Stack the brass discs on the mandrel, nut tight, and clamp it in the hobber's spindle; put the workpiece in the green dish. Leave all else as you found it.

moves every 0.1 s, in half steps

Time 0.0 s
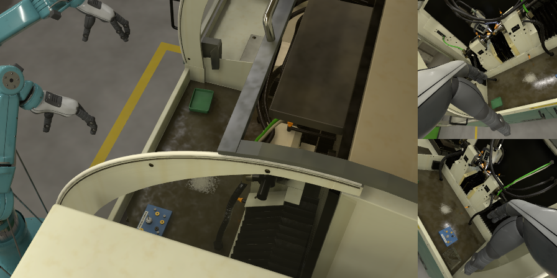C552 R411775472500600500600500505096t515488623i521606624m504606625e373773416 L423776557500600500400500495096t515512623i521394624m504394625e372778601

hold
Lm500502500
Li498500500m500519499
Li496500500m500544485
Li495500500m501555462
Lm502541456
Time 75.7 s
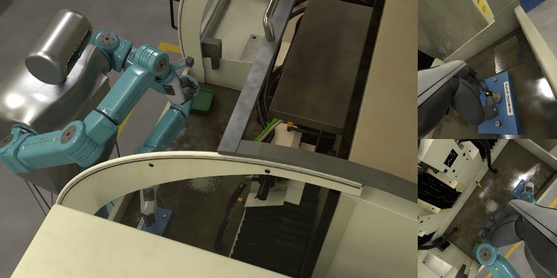C552 R487798529547550573494584446000t515548622i523549625m508549624e418781463 L450904480500600501478499598007t518469606i518437608m507456571e476851570

L500498500498390499500
L500498503498400499500
L499500502501422498500e457520448
L499502502501450498500t500495500i500505500
L499504502501478498500
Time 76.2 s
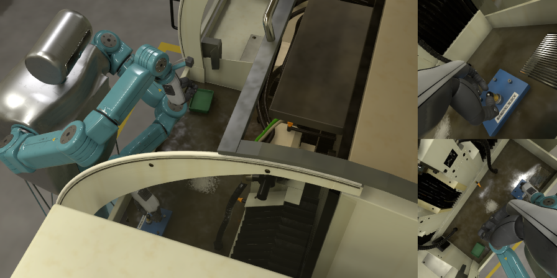C552 R486798529547550573494584446000t515548622i523549625m508549624e418781463 L450903480500600499416500554006t518468606i518437608m506457574e465859558

Li501505500
Lt500503501
L501502498503514500500t500501499i500503498
L501502498500536500500t500497498i500504497m500500498
L501502498500562500500t501493497i501505497m501500497
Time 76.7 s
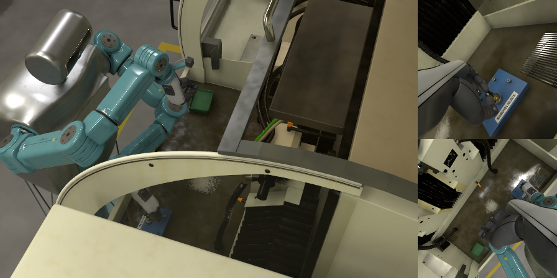C552 R486798529547550573494584446000t515548622i523549625m508549624e418781463 L450904480501600500422500562002t518467606i518442607m506457573e467858560

L501500498500590500500m501500497e548468553
L501500498502606501500i501506498m500500497
L498502499502612501500t500493497m500500497
L498502499500604503500m500500497e531444525
L500502500499590502500i501507497m500500497
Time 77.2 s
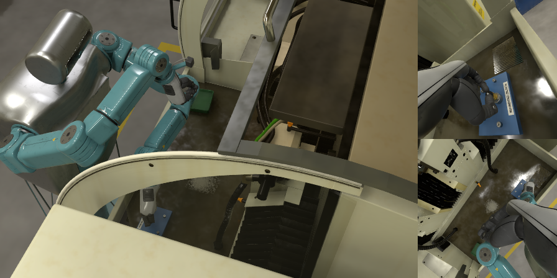C552 R487798529547550573494584446000t515548622i523549625m508549624e418781463 L449904480501600501501499600001t518465606i518442608m507457568e477847570

L501502498499580502500
L501502498500576503500m500500497
L500502497500578503500
L497502498500580500500
L496502499500590500500m500499498
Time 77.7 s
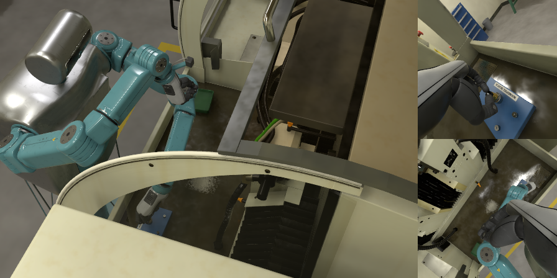C552 R486798529547550573494584446000t515548622i523549625m508549624e418781463 L450904479500600500562500578001t518465606i518441608m507457564e476845565

L496502499502602501500
L496502499500592503500
L496502499499570502500t500495498i501506497m500499500
L497502500500542500500t500498499i500503499
L497502500503514500500t500501500i500499500m500501500
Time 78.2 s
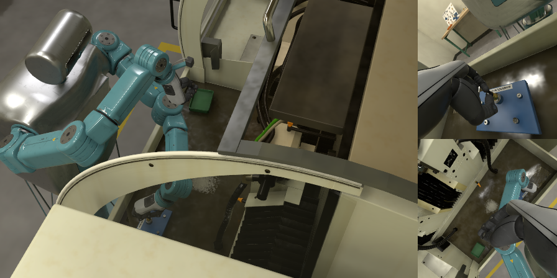C552 R487798529547550573494584446000t515548622i523549625m508549624e418781463 L449904479499600499599501515002t518465606i518442608m507456563e464846548

L499502502503484500500m500501500e514496514
L500502500501458498500t500502501i500497500
L503502500501428498500t500503501i500497500
L504502501500404500500t500503501
L503500502497402500500t500502500e551488581
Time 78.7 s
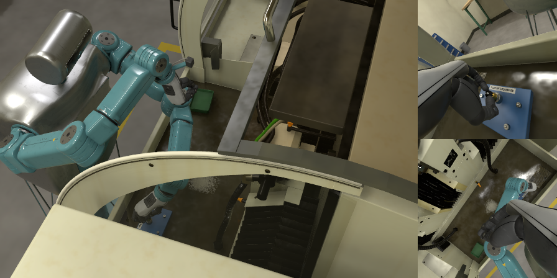C552 R487798529547550573494584446000t515548622i523549625m508549624e418781463 L449904479501600501582499557006t518469606i518438608m507456563e473846560

L502498501497412500500i499499500m500500504
L500498503499420502500m500500506e523484539
L500500503500420503500i500499500m500501507e510514533
L502500501499418502500m500500506
L500498500500414500500m500500505
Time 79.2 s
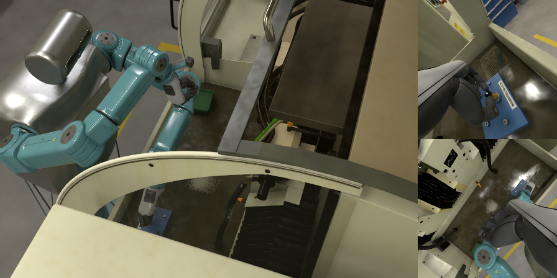C552 R487798529547550573494584446000t515548622i523549625m508549624e418781463 L450904480500600500518500598007t518470606i518437608m507457571e478846571

L502498501500404500500
L502500501498394499500
L502500501498390499500
L500500500498396499500m500500501
L499500502501414498500
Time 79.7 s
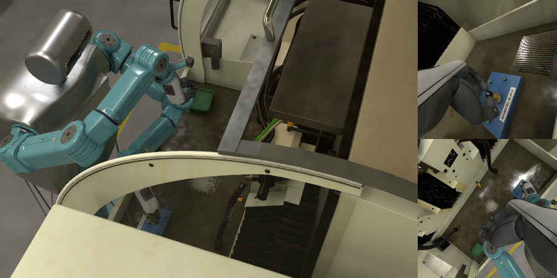C552 R487798529547550573494584446000t515548622i523549625m508549624e418781463 L450904480500600499432500573008t518470606i518437608m507457574e470856563

L499500502501440498500t500496500i500504500
L500500503501470498500t500495500i500505500
Li501505500
Li501505500
L501502498501508498500t500501500i500502499
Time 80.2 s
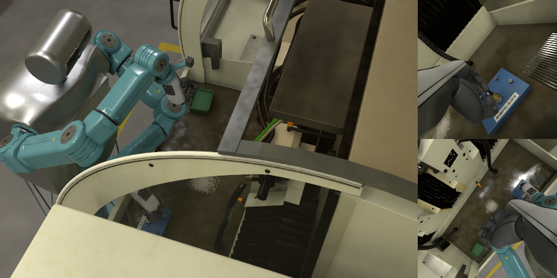C552 R487798529547550573494584446000t515548622i523549625m508549624e418781463 L450904480500600499414501552002t518466606i518441608m507457574e465859558

L501502498501530498500t500498498i500504497m500500498e520486516
L501502498502554501500t500495497i501506496m500500497
L501502498502582501500i501505497m500500497
L501502498500602500500t500493497i501507497m500500497e548464558
L498502499500608500500m500500497
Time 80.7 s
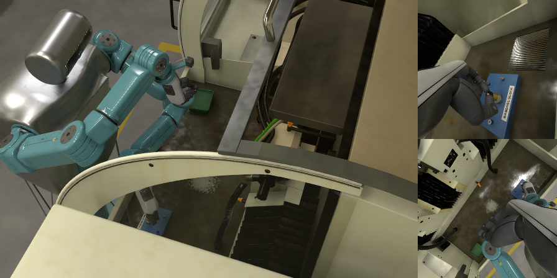C552 R486798529547550573494584446000t515548622i523549625m508549624e418781463 L450904480501600500457500590002t518466606i518442607m507457571e474853567

L498502499500604503500t501493497m500500497e532448530
L500502500500594503500m500500497
L500502500500582503500
L501502498499578502500m500500497
L500502497499578502500
